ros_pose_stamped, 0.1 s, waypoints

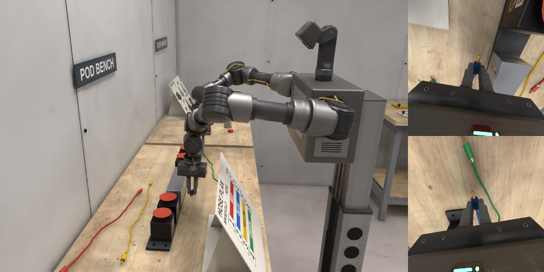R 545 -402 66, 0 0 -100, -100 -7 0, 13. L 545 101 68, 2 -1 -100, 100 -10 2, 13. Base. Camera 429 1339 733, 5 -94 -33, -100 -6 0
right_pose: {position: {x: 0.5453, y: -0.4024, z: 0.0664}, orientation: {x: 0.732, y: -0.682, z: 0.001, w: 0.002}}
right_gripper: {position: 0.0133}
left_pose: {position: {x: 0.5452, y: 0.1005, z: 0.0684}, orientation: {x: 0.740, y: 0.672, z: 0.004, w: 0.008}}
left_gripper: {position: 0.0133}
base: {forward: 0.0000, left: 0.0000, turn_left: 0.000}

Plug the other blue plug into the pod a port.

right_pose: {position: {x: 0.5426, y: -0.3915, z: 0.0852}, orientation: {x: 0.734, y: -0.679, z: -0.001, w: 0.004}}
right_gripper: {position: 0.0004}
left_pose: {position: {x: 0.5445, y: 0.1013, z: 0.0873}, orientation: {x: 0.741, y: 0.671, z: 0.004, w: 0.007}}
left_gripper: {position: 0.0000}
